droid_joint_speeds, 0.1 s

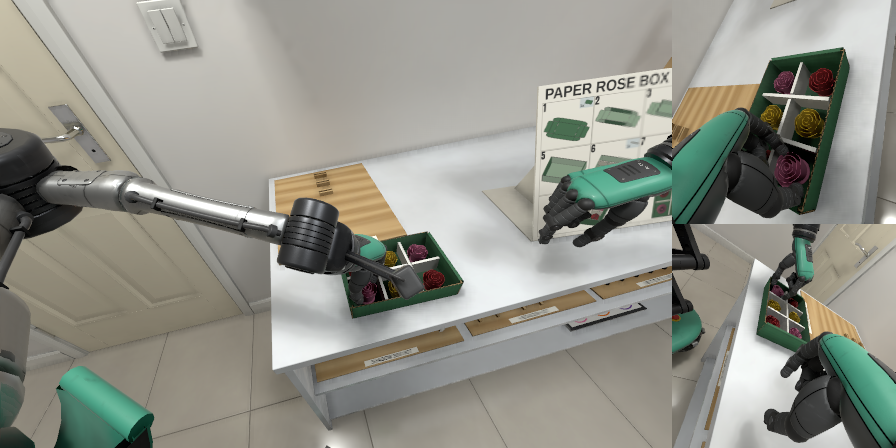R joints 99 42 -80 66 129 -89 -84, 574 -176 878, -5 13 -99, -31 94 14, 25, tips 14 19 125, 15 75 125, 7 43 74, -10 40 66, -22 40 59. L joints 117 59 -111 140 54 -69 78, 421 111 819, -8 1 -100, -98 20 8, 22, tips 15 -21 124, 15 -71 125, 7 -45 63, -10 -42 56, -22 -42 51. Torso joints 152. Base. Head 23 29. Camera 193 36 1195, 66 34 -67, 38 -92 -10

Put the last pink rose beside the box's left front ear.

[0.01, 0.01, 0.00, 0.02, 0.00, 0.01, 0.01, 0.74, 0.000, 0.000, 0.000, 0.000, 0.000, 0.000, 0.000, 0.000, 0.000, 0.000, 0.000, 0.000, 0.000, 0.000, 0.000, -0.01, 0.02, -0.01, 0.02, -0.03, 0.00, 0.01, 0.93, 0.007, 0.029, 0.001, 0.003, -0.036, 0.009, 0.000, 0.000, 0.000, 0.005, -0.015, -0.007, 0.000, 0.000, 0.000, -0.001, 0.000, 0.000, 0.00, 0.00, 0.00]
